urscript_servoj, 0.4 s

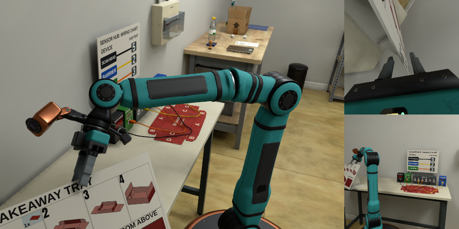R joints 21 -9 99 40 67 -21, 661 -89 261, 57 41 -71, -1 87 50, 43. Base. Camera 893 516 767, -58 -68 -45, -77 63 5
servoj([0.3662, -0.1509, 1.7366, 0.6965, 1.1635, -0.3604])
rq_move(156)
set_base([0.000, 0.000, 0.0000])

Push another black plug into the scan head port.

servoj([0.3543, -0.1567, 1.7646, 0.6983, 1.1390, -0.3651])
